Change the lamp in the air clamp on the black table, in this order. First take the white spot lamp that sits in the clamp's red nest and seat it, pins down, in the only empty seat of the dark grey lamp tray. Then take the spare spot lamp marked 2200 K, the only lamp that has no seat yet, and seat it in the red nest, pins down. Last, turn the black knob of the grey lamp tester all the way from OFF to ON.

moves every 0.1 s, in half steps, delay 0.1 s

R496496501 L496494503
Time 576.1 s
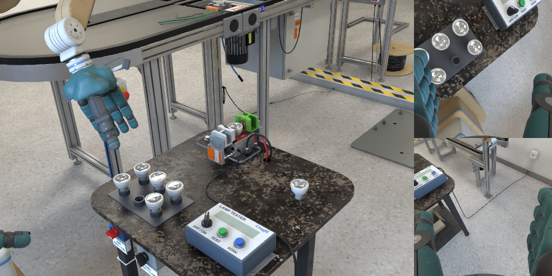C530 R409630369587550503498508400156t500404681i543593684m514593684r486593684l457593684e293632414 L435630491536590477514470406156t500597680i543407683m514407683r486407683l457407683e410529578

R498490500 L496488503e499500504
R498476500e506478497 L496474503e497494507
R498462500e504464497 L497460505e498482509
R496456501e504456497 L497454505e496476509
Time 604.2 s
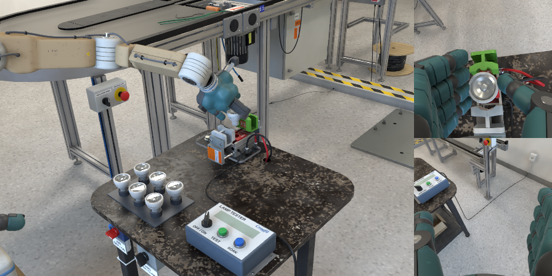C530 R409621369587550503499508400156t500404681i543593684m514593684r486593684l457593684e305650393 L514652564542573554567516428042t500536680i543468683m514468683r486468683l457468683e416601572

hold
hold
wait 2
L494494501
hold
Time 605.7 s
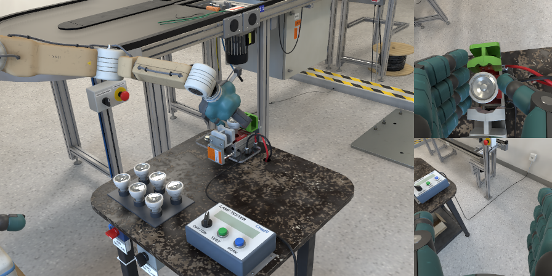C530 R409621369587550503498508400156t500404681i543593684m514593684r486593684l457593684e305650393 L515660564537574556569519430042t500536680i543468683m514468683r486468683l457468683e417609568

hold
hold
hold
L498498500
L500500500
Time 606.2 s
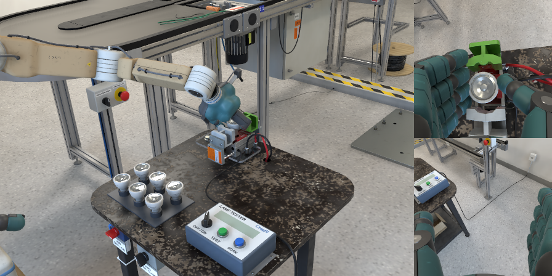C530 R409621369587550503498508400156t500404681i543593684m514593684r486593684l457593684e305650393 L514662565537574557569519430042t500536680i543468683m514468683r486468683l457468683e417610567

L500504500
L498506500
hold
L496496501
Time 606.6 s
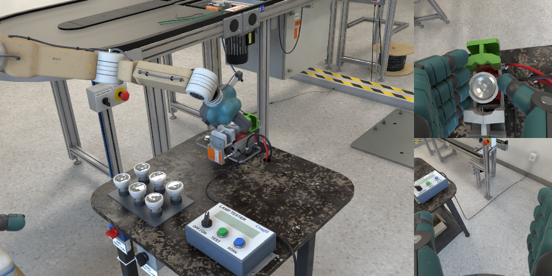C530 R409621369587550503498508400156t500404681i543593684m514593684r486593684l457593684e305650393 L515664564537574556569519430042t500536680i543468683m514468683r486468683l457468683e417612566

hold
hold
L496500501
L496504501
L496506501
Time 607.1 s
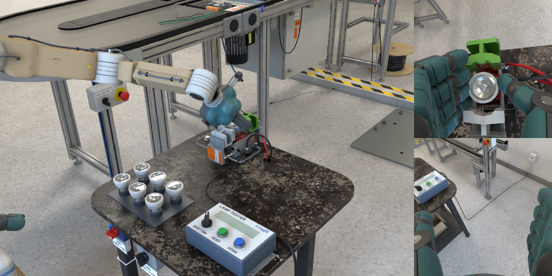C530 R409621369587550503498508400156t500404681i543593684m514593684r486593684l457593684e305650393 L515665565537574557569519430042t500536680i543468683m514468683r486468683l457468683e417612566

L496502501
L496498501
L496496501
hold
hold
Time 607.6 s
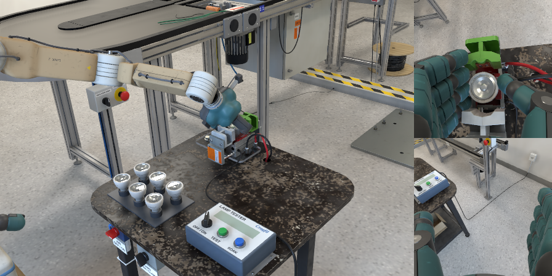C530 R409621369587550503498508400156t500404681i543593684m514593684r486593684l457593684e305650393 L515666565537574556569519430042t500536680i543468683m514468683r486468683l457468683e416613566

Lt500492498i500504499m500504499r500504499l500504499
Lt500497500i500501500m500501500r500502500l500501500
Lt500501500i500499500m500499500r500499500l500499500
Lt500501500i500498500m500498500r500498500l500498500
Lt500502500i500498500m500498500r500498500l500498500
Lt500502500i500497500m500498500r500497500l500498500
Lt500504500i500496500m500496500r500496500l500496500
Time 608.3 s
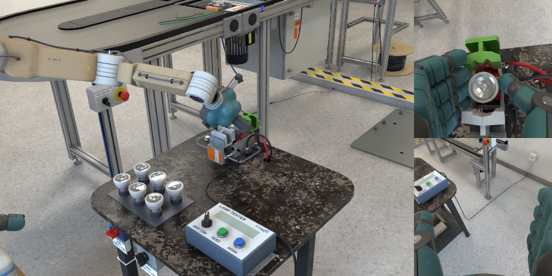C530 R409621369587550503498508400156t500404681i543593684m514593684r486593684l457593684e305650393 L515666565537574556569519430047t500538680i543466683m514466683r486466683l457466683e416613566

Lt500504500r500496500
Lt500503500i500497500m500497500l500497500
Lr500498500
L496492501
L496478501i500499500m500499500l500499500
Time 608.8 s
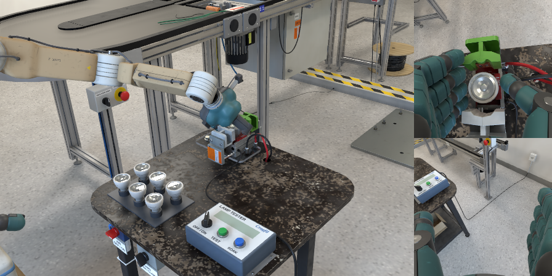C530 R409621369587550503498508400156t500404681i543593684m514593684r486593684l457593684e305650393 L515666565537574556569519430054t500541680i543462684m514462684r486462684l457462684e416613566

L496460499
L495434493500504500500
L493416487498510502500
L489422474497520507500
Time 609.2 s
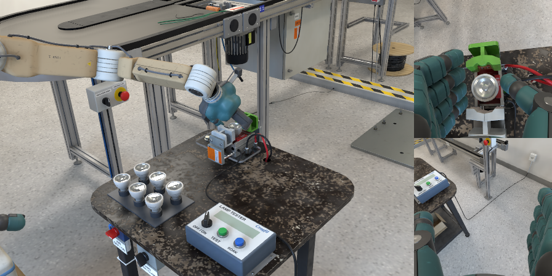C530 R409621369587550503498508400156t500404681i543593684m514593684r486593684l457593684e305650393 L515659564537574556568519429055t500541680i543461684m514461684r486461684l457461684e417608568

L484444460496528509500
L483466454496534509500
L483480452496534511500
L483490450494534511500
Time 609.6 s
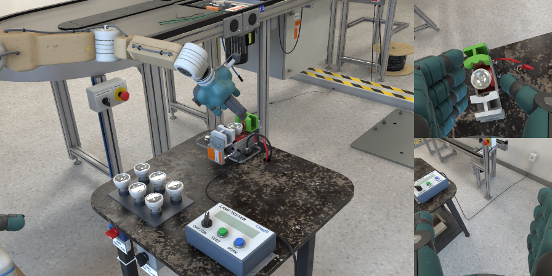C530 R409621369587550503498508400156t500404681i543593684m514593684r486593684l457593684e305650393 L513647557543577548555521419055t500542680i543461684m514461684r486461684l457461684e416594574

L484496450494536511500
L483496450496536511500
L481494451496536511500
L483494450496536511500
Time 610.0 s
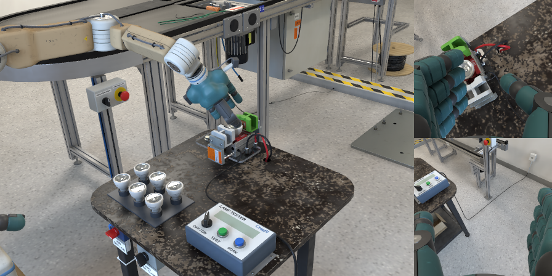C530 R409621369587550503498508400156t500404681i543593684m514593684r486593684l457593684e305650393 L510647545547581534530522407055t500542680i543461684m514461684r486461684l457461684e415586577

L485494452496534511500
L484494450498534511500
L483494450500536510500
L483496452500536510500
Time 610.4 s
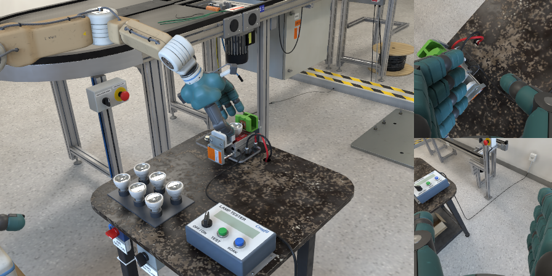C530 R409621369587550503498508400156t500404681i543593684m514593684r486593684l457593684e305650393 L507646533547586519499522402055t500542680i543461684m514461684r486461684l457461684e415582577

L485494452500534510500
L485496452502534510500
L484498450502536510500
L484500450502534510500
